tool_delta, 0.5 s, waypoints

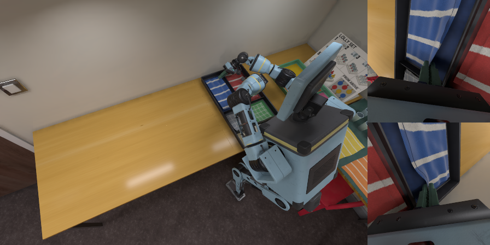R 319 1090 959, -62 75 -23, -69 -66 -31, 3. L 408 1089 748, -56 81 -19, 74 59 33, 3. Base. Camera 1943, 4 89 46, 100 -4 0

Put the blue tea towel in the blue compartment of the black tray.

R500501498500500500499 L501500499500500500499 B500500500
